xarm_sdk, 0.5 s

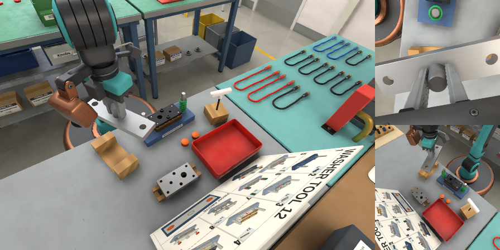R 509 -18 191, 0 0 -100, 86 51 1, 25. Camera 892 -63 575, -51 37 -77, 52 85 6
arm.set_servo_cartesian([509.4, -17.6, 191.2, 179.7, -0.1, 120.5])
arm.set_gripper_position(191)

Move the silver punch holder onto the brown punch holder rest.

arm.set_servo_cartesian([517.0, -62.1, 152.9, 180.1, 0.2, 104.9])
arm.set_gripper_position(3)
